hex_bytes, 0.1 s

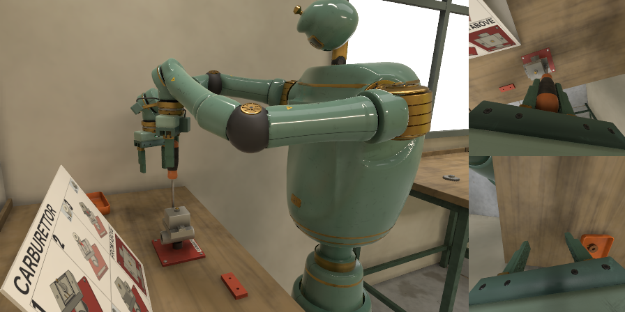R -256 286 1008, 0 100 0, -70 0 -71, 70. L -155 209 799, 0 100 0, 9 0 100, 29. Base. Camera 444, 1 23 97, 100 -3 0

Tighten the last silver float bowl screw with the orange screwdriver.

8008008008008008005DA8008008008037FCA78FFF800800800
